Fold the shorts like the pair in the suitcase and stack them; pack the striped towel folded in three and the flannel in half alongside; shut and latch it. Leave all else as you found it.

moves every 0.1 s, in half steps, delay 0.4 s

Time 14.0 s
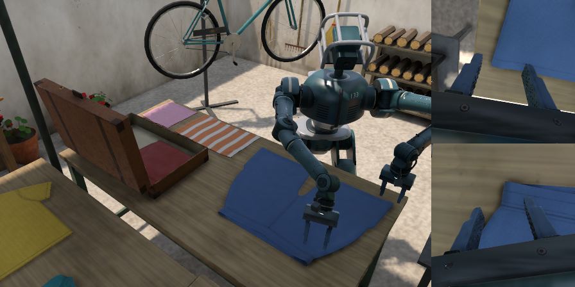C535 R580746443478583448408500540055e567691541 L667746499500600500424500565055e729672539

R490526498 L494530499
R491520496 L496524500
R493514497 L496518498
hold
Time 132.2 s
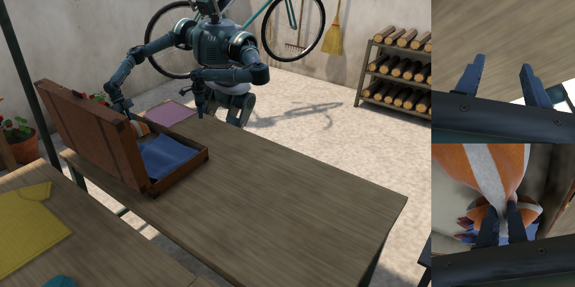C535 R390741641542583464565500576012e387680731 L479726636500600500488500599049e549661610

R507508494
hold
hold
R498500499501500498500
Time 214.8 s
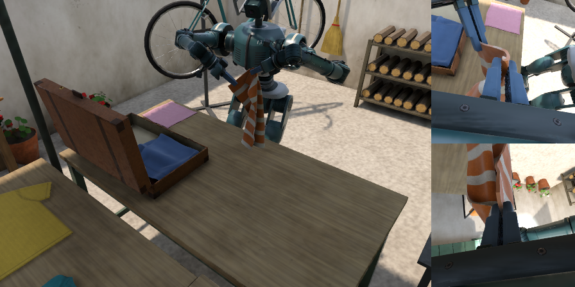C535 R523668602572569499501500600003e463640674 L539653599436554555565500576007e632659603

hold
hold
hold
R500486504501508503500 L497502501
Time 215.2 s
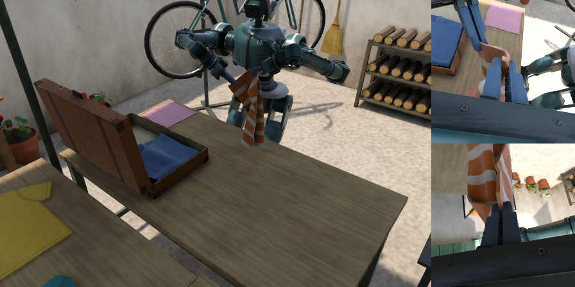C535 R523668602572569499501500600003e463640674 L539653599436554555565500576007e632659603

R500472509503514508500 L494504504502500501500
R501466513502518510500 L493504506
R499468513503518508500 L494504504501500503500
R500468511503518508500 L493504501503500503500
R498468510505520509500 L495504502503500503500
R500468511504522511500 L495504502
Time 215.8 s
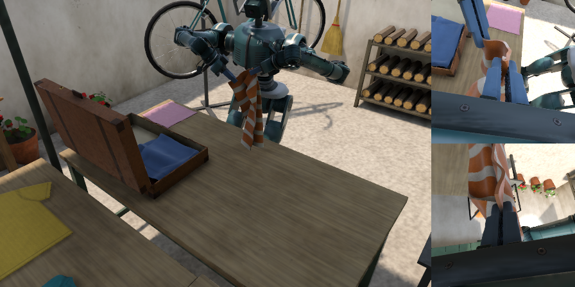C535 R523665603569572495507499600003e462637676 L538654600436554555565500576007e632659603

R497470512504522511500 L497504503501500503500
R497470512504522511500e507456525 L495506502503500503500
R495472511504524511500e510454526 L496506500
R495472511505526513500 L497506501503500503500
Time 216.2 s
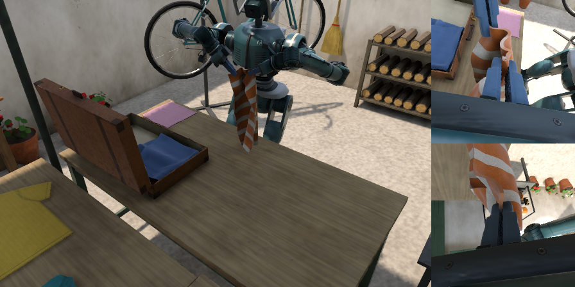C535 R522658605563577488522497598003e460630680 L537655600435551556565500576007e632660603

R493472510505528513500 L497508501
R493476510505528513500 L497508501503500503500
R492480508505528513500 L498508499503500503497
R491484507505528513500 L500508500503500503504
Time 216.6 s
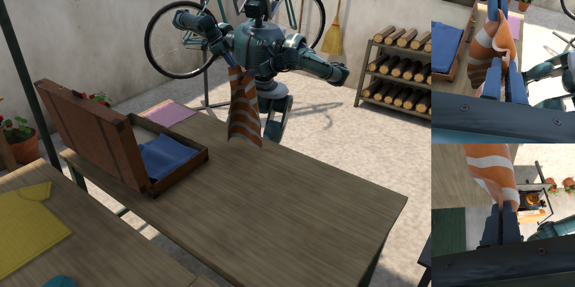C535 R522652608553582480539497592003e462621686 L536656601434549557565500576007e632661603

R491488507505526513500 L502508501502500501517
R489488506504516511500 L503510497502502501500
R491492507504506506500 L508510492502502501516
R493496506505500504500 L520514485503500503500
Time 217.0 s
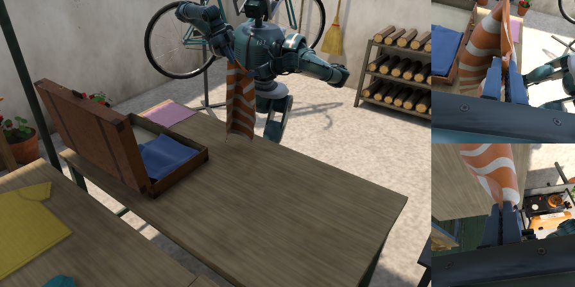C535 R520647610540588474557498582003e465612690 L535658601433546558565500576005e632663603

R493498506505500504500 L532520477504500506507
R493498506503500503500 L546526465506500507500e530510515
R493498506503500503500 L553528460506500507506
R494498504503500503500 L549532462506500507500
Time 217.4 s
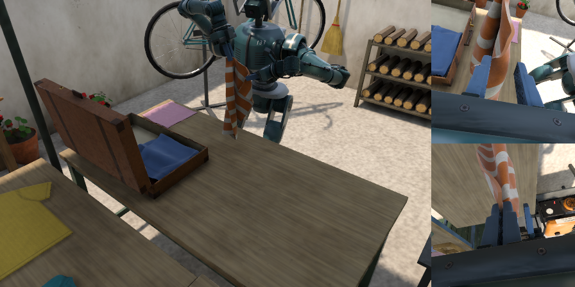C535 R518645611531591473565500576003e469608693 L537660600433544559566500575032e633664603

R497500503503500503500 L540536467506500507500
R497500503503500503500 L531536474506500507500
R497500503 L524538480507500505500
R497498503 L521538483507500505500
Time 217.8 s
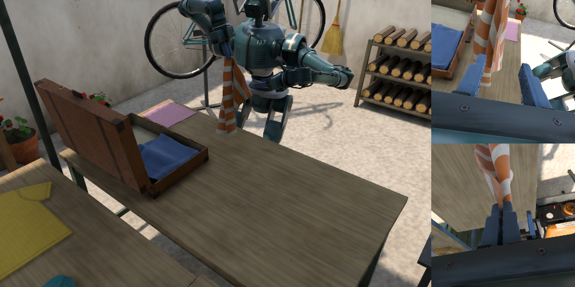C535 R516645612529593476565500576003e469607693 L546665592430539561566500575045e639666606

L518540484506500507503
R497500501501502503500 L515542485506500507500
R497500501 L512542488505500504500
L509540489505500504500
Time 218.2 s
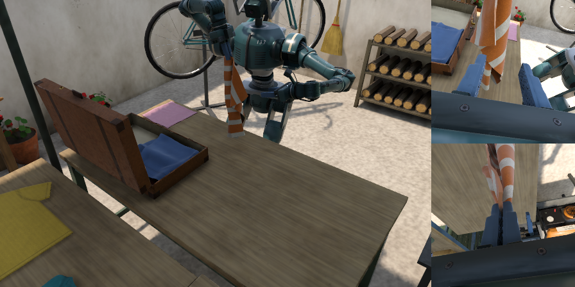C535 R516645613527593477565500576003e470607693 L553673587429532562566500575045e642670608

L508540491504500506500e499512502
R499500502 L506542492504500506500e497512501
R499500502 L503538493503500503500e494516499
L501524498
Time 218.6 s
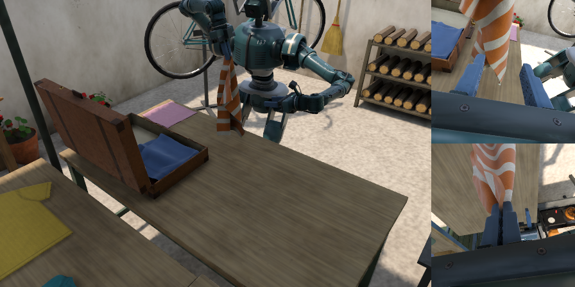C535 R515645613526594477565500576003e470606693 L556682584427526563566500575048e642674609

L500510500502500501500
hold
hold
hold
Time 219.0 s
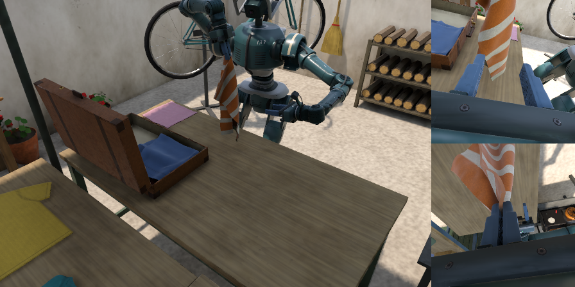C535 R515645613526594477565500576003e470606693 L557691582426522564566500575048e641677609

hold
hold
hold
hold
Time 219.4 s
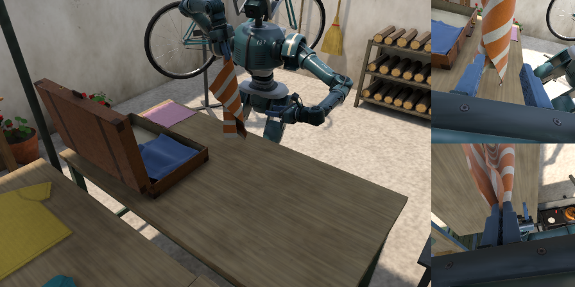C535 R515645613526594477565500576003e470607693 L557691582426521564566500575048e641678609

hold
hold
hold
hold
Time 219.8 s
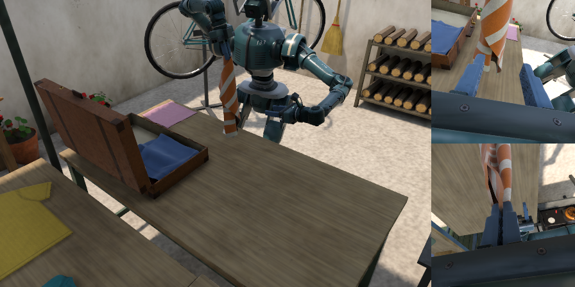C535 R515645613526594477565500576003e470607693 L557691582426521564566500575048e641678609

hold
hold
hold
hold
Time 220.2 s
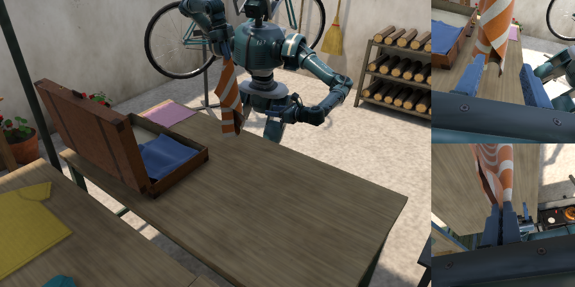C535 R515645613526594477565500576003e470607693 L557691582426521564566500575048e641678609

hold
hold
hold
hold
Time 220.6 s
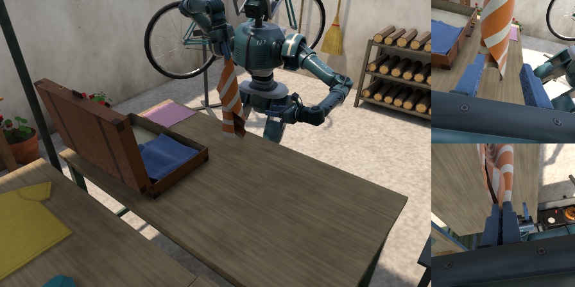C535 R515645613526594477565500576003e470607693 L557691582426521564566500575048e641678609

hold
hold
hold
hold
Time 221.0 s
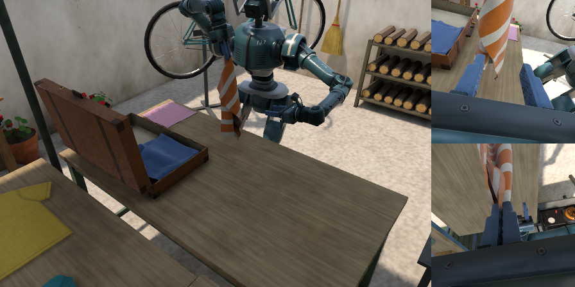C535 R515645613526594477565500576003e470607693 L557691582426521564566500575048e641678609

hold
hold
hold
hold
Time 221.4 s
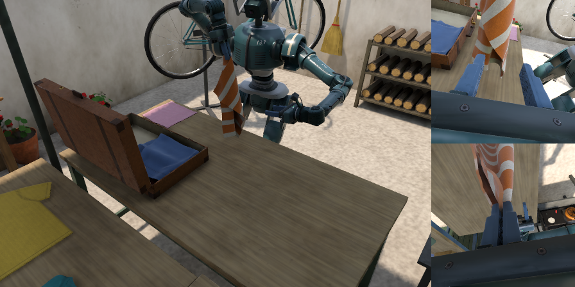C535 R515645613526594477565500576003e470607693 L557691582426521564566500575048e641678609

hold
hold
hold
hold
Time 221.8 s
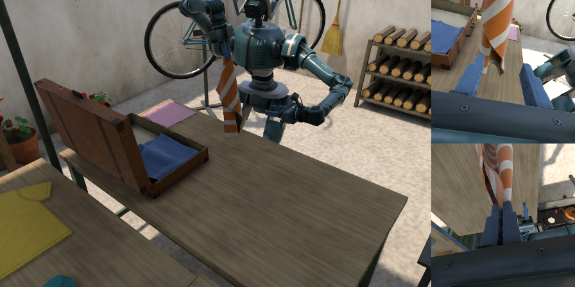C535 R515645613526594477565500576003e470607693 L557691582426521564566500575048e641678609

hold
hold
hold
hold
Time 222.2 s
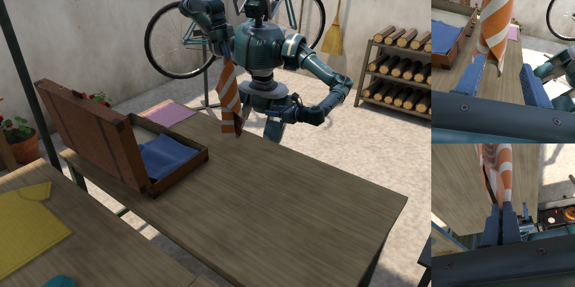C535 R515645613526594477565500576003e470607693 L557691582426521564566500575048e641678609

hold
hold
hold
hold
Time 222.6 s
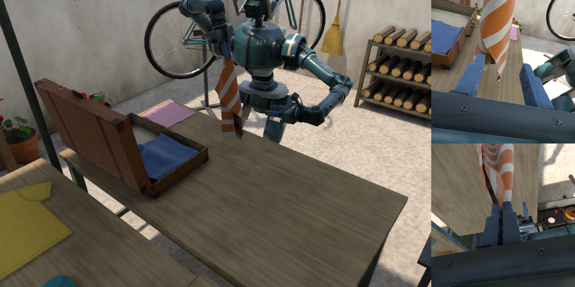C535 R515645613526594477565500576003e470607693 L557691582426521564566500575048e641678609

hold
hold
hold
hold
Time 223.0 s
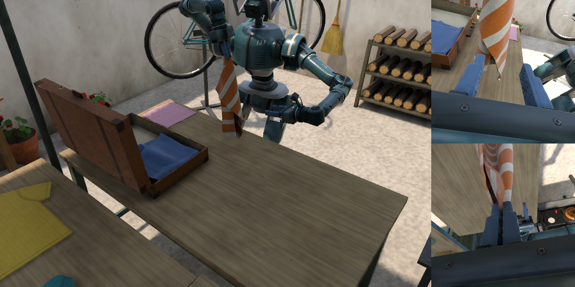C535 R515645613526594477565500576003e470607693 L557691582426521564566500575048e641678609

hold
hold
hold
hold
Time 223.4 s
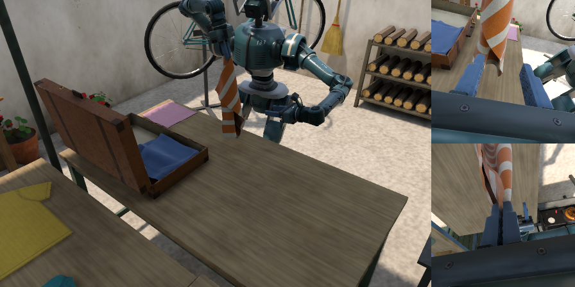C535 R515645613526594477565500576003e470607693 L557691582426521564566500575048e641678609

hold
hold
hold
hold
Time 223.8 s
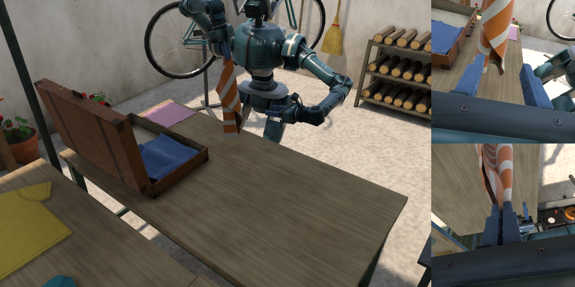C535 R515645613526594477565500576003e470607693 L557691582426521564566500575048e641678609

hold
hold
hold
hold
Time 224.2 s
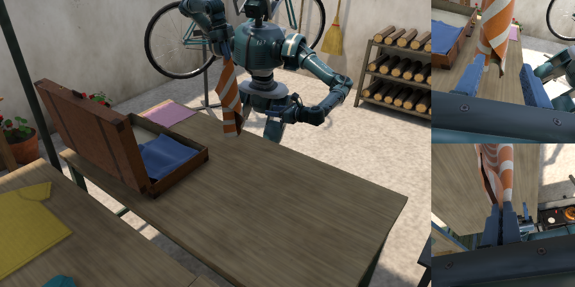C535 R515645613526594477565500576003e470607693 L557691582426521564566500575048e641678609

hold
hold
hold
hold
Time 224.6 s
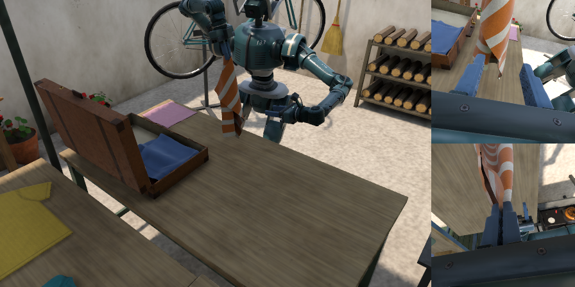C535 R515645613526594477565500576003e470607693 L557691582426521564566500575048e641678609

hold
hold
hold
hold
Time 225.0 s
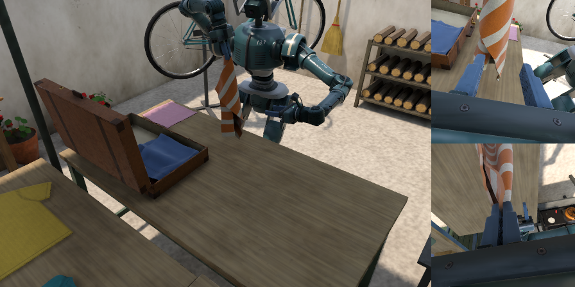C535 R515645613526594477565500576003e470607693 L557691582426521564566500575048e641678609

hold
hold
hold
hold
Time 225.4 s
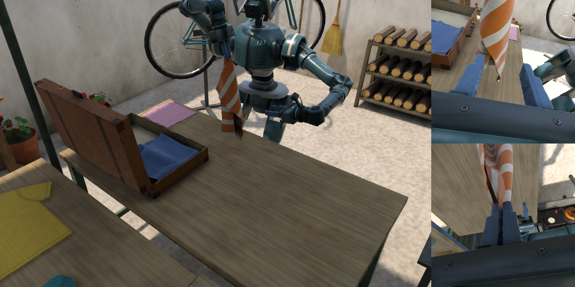C535 R515645613526594477565500576003e470607693 L557691582426521564566500575048e641678609

hold
hold
hold
hold
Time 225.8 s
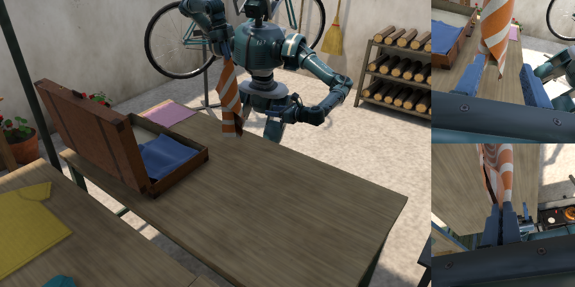C535 R515645613526594477565500576003e470607693 L557691582426521564566500575048e641678609

hold
hold
hold
hold
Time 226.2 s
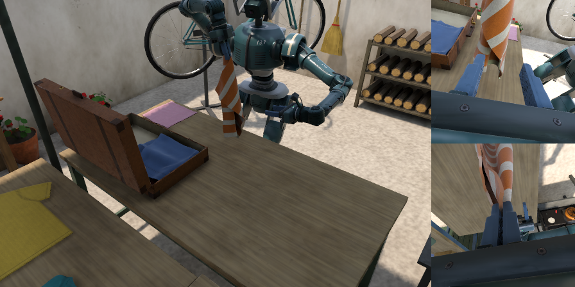C535 R515645613526594477565500576003e470607693 L557691582426521564566500575048e641678609

hold
hold
hold
hold
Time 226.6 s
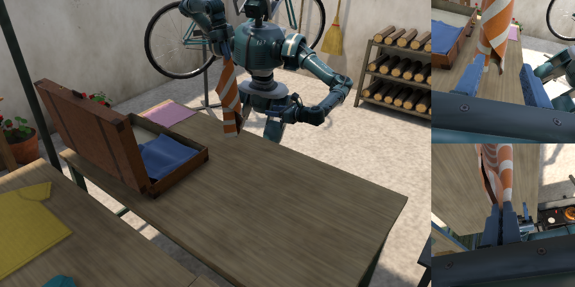C535 R515645613526594477565500576003e470607693 L557691582426521564566500575048e641678609

hold
hold
hold
hold
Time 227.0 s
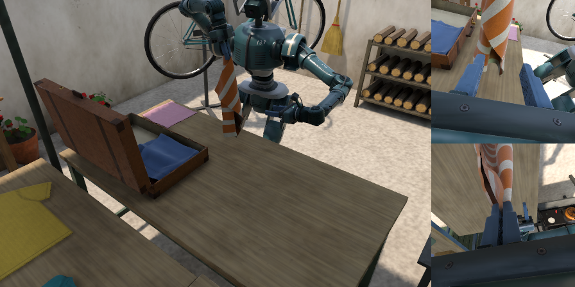C535 R515645613526594477565500576003e470607693 L557691582426521564566500575048e641678609

hold
hold
hold
hold
